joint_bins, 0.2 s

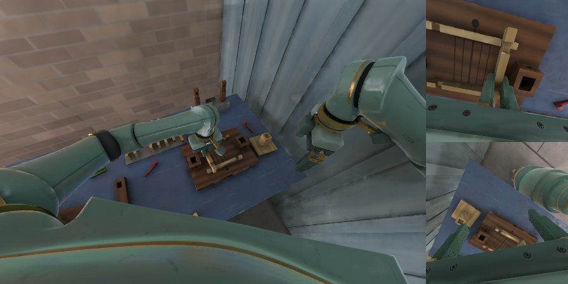R joints 61 45 -51 129 142 -151 56, 361 -201 262, 0 0 -100, -98 17 0, 110. L joints 51 24 -68 105 95 -124 146, 395 87 95, 0 0 -100, -57 82 0, 11. Torso joints 391. Base. Camera 118 12 614, 54 9 -84, 17 -99 0

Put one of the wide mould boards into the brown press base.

128 128 128 128 128 128 128 255 126 128 128 127 125 130 126 0 128 128 128 128
